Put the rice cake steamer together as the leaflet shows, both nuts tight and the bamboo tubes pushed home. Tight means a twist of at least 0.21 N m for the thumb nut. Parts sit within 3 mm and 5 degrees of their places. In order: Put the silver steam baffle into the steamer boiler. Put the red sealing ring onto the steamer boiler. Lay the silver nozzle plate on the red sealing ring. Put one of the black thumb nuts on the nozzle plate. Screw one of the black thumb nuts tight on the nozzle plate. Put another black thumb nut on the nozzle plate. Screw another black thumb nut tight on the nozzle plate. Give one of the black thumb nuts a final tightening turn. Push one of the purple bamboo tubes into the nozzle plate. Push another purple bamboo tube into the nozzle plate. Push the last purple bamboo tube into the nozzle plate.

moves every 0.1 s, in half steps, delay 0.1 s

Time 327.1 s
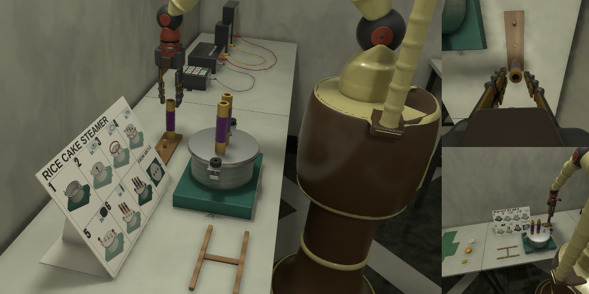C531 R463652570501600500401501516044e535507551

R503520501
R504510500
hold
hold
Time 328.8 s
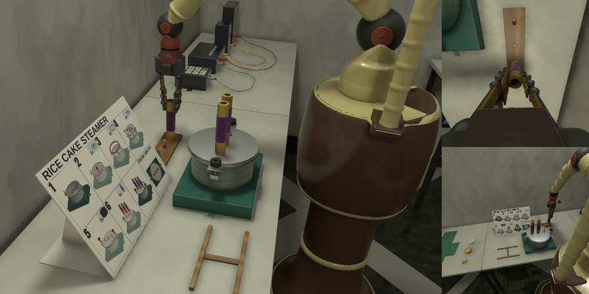C531 R463656570501600500401500516029e533509552

hold
R504488503
R504478500
R503462501
R504450500
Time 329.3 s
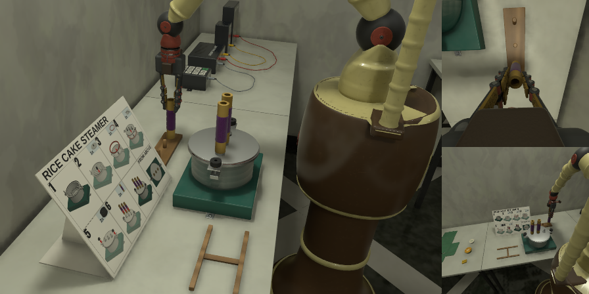C531 R463654570500600500401500516029e534508552

R504436503
R504428503
R504414503
R504404500
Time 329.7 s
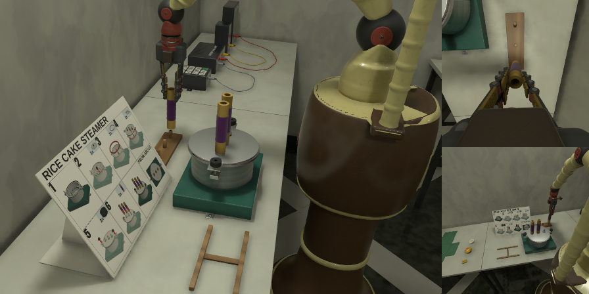C531 R464643570500600500401500516029e539501550

R511394499
R519394497
R526394493
R534402486
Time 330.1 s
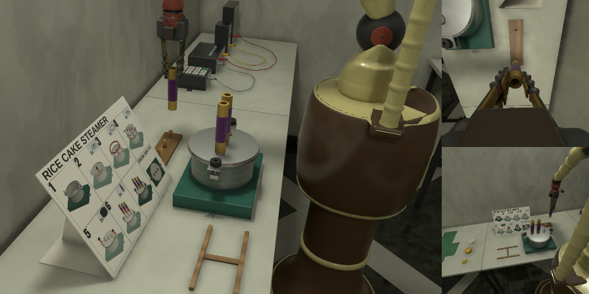C531 R465623570500600500401500516029e548490548

R543416474
R551430461500500500500
R562454443
R570472428
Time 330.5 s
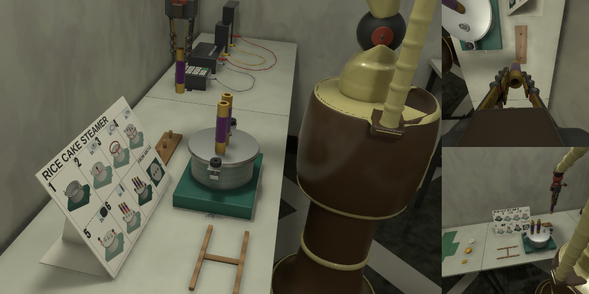C531 R475605563499600501401499516029e565478541

R575484420
R573486421
R573490424
R572494427
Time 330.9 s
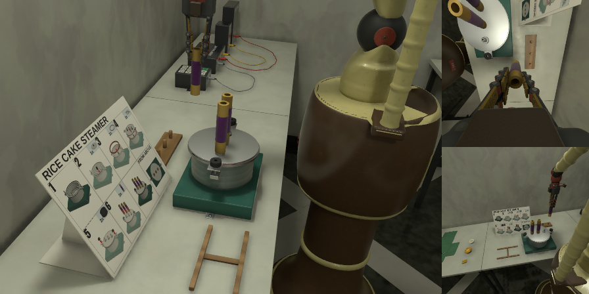C531 R487602549499600501401499516029e575473535

R569494431
R565494435497500499500
R555498443
R548504451
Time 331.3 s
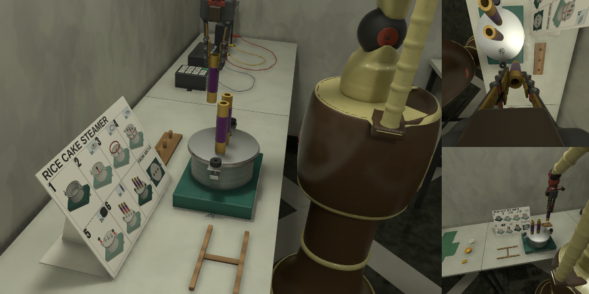C531 R501601534499600501401499516029e587469530

R540510460
R532512467
R528518476
R524520485
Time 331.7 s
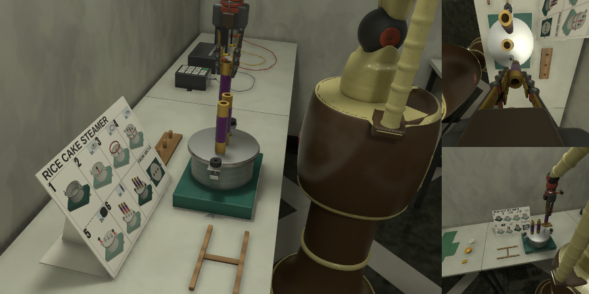C531 R509604524499600501401499516029e592469528

R520518491
R515510494
hold
R504498500
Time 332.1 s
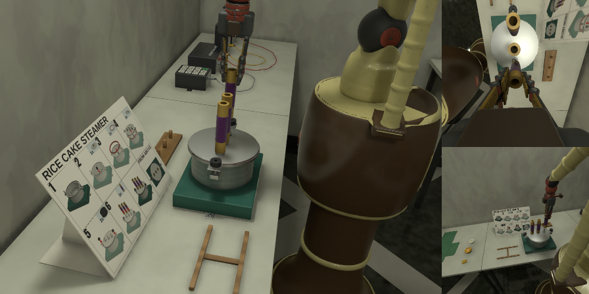C531 R512607522500600500401500516029e592469528

hold
hold
R503500501
R502502499499500498500
R502508499
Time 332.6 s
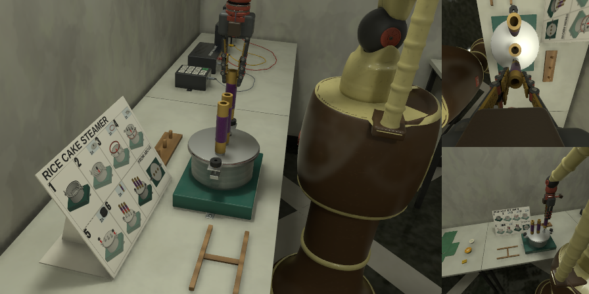C531 R512608522500600500401500516029e592469528

R500512500499500498500
R500512500
R500506500499500498500
hold
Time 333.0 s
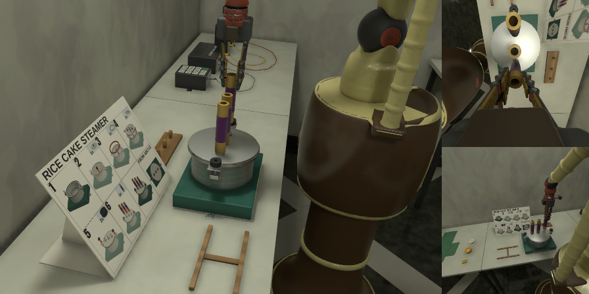C531 R512611522502600499401502516029e589470527

R503498501
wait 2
R504498503
R504500503
R504502503
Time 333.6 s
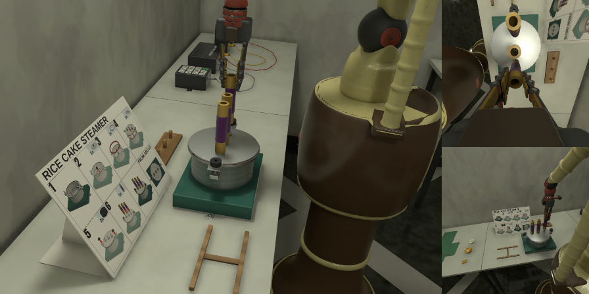C531 R512611522502600499401502516029e588470527

R503504501
R503504501
R503506501
R504506503
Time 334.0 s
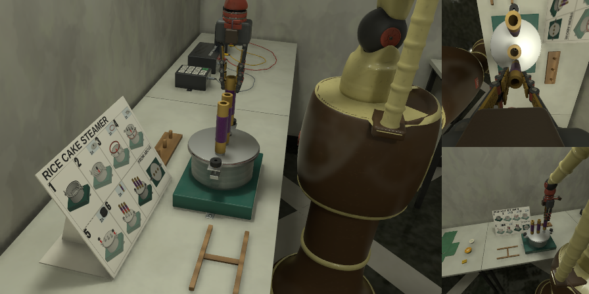C531 R512612522502600499401502516029e587471527

R504506503
R503504501
R502504499
R503506501
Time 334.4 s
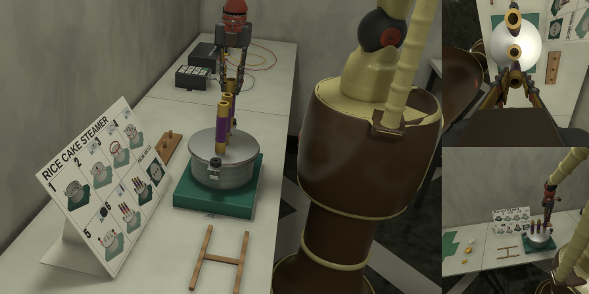C531 R512614522502600499401502516029e586471527

R503506501500500500500
R502508504
R502506504
R504506503
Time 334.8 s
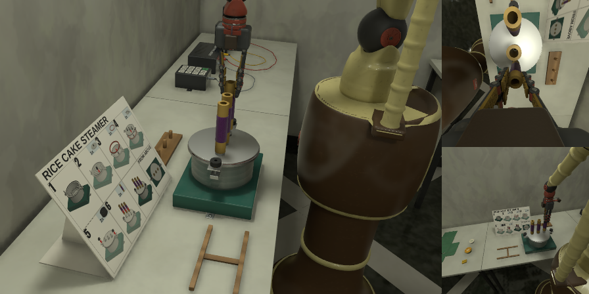C531 R512616522502600500401502516029e585472527

R504506503
R504506503
R503508501
R503508501
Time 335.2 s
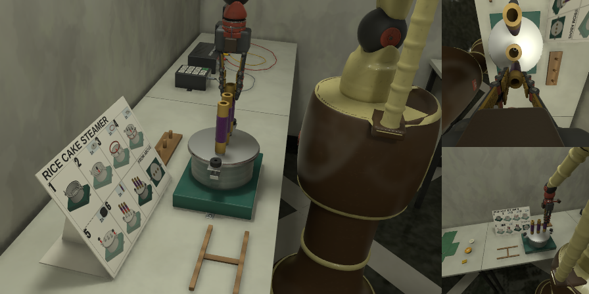C531 R512619522502600500401502516029e583473527

R503506501
R501504502
R503502501
R503504501
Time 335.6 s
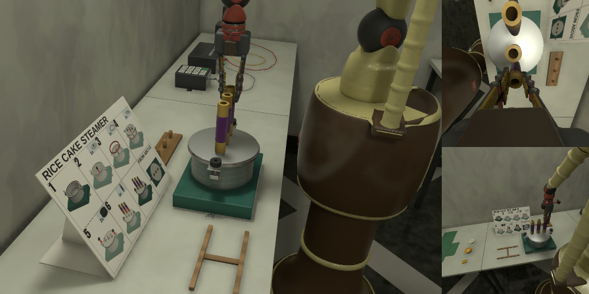C531 R512620522502600500401502516029e582473527

R503508501
R501510502
R501498502500500500500
hold
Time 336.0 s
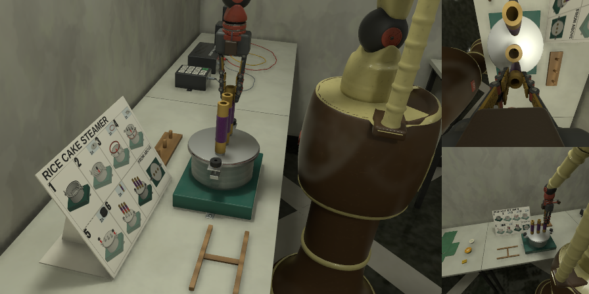C531 R512620522502600500401502516029e582473527

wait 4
R501498502500500500519
R501500502
hold
hold
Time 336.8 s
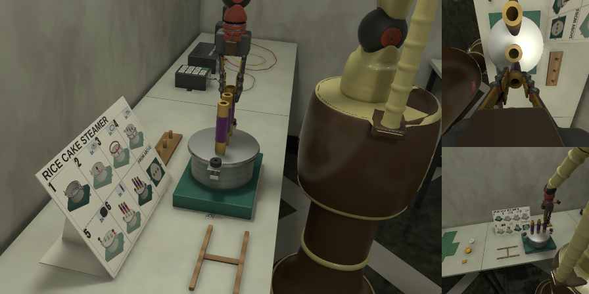C531 R512620522502600500401502516030e582473527

hold
hold
hold
hold
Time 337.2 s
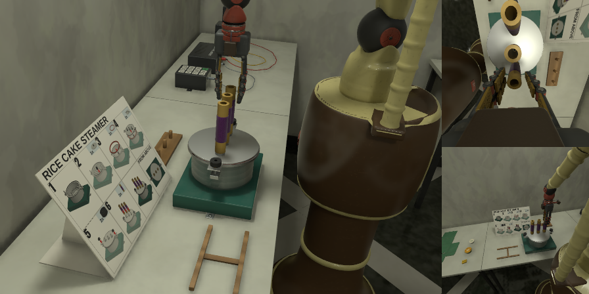C531 R511620522502600500401502516048e582473527

hold
hold
R503486501500500500522
R503472501
R502454499
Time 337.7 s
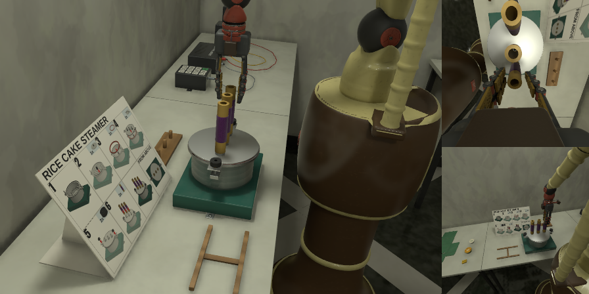C531 R512620522502600500401502516048e582473527

R504442500
R505428502
R509420504500500500540
R519422510500500500540
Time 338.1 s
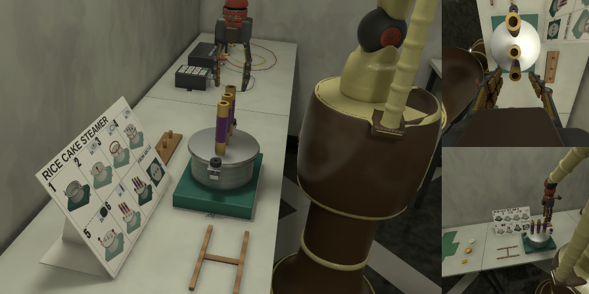C531 R512607521501600500401501516074e593468528

R535428518500500500540
R555438529500500500540
R571446539500500500537
R573454542
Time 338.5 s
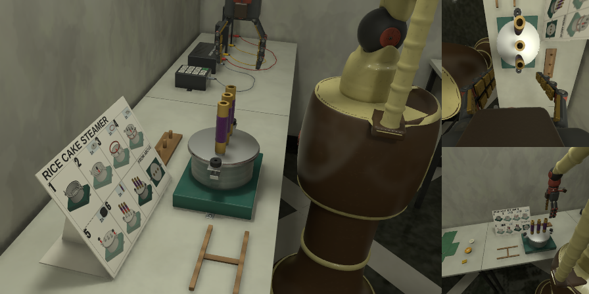C531 R518595525501600500401501516104e605466529

R569460540
R559468538
R551474536502500499500
R543478529
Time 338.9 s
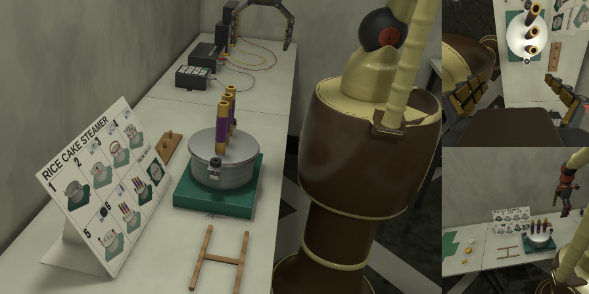C531 R533586533500600499401500516132e626465528

R539480522
R529482516
R521486514500500500500
R511492508
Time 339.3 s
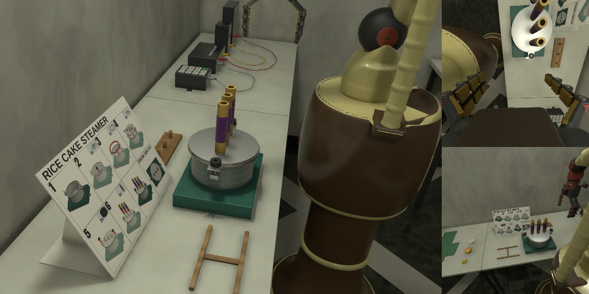C531 R539583537500600500401500516132e632465527

hold
hold
hold
hold
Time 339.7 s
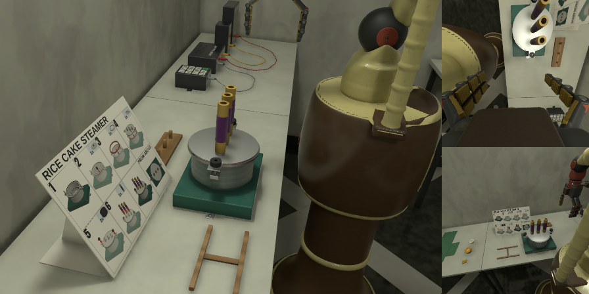C531 R540582538500600500401500516132e633465526

hold
hold
hold
hold
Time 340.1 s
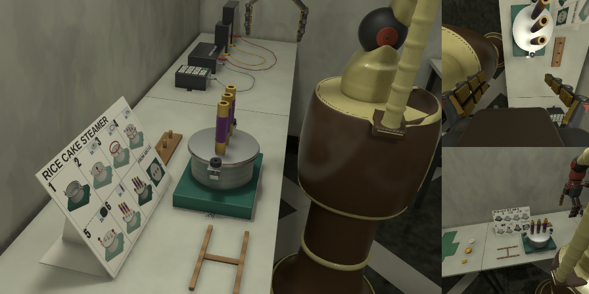C531 R540582538500600500401500516132e633465526

hold
hold
hold
hold
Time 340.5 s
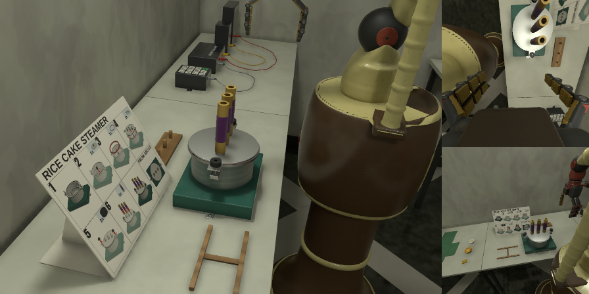C531 R540582538500600500401500516132e633465526

hold
hold
hold
hold
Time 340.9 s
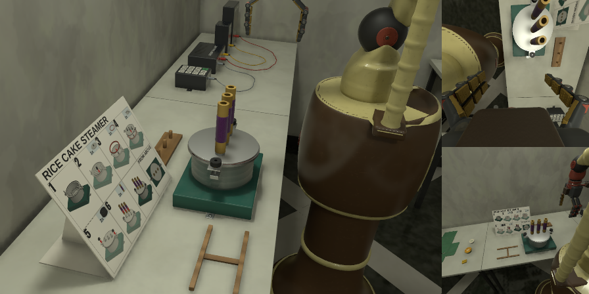C531 R540582538500600500401500516132e633465526

done
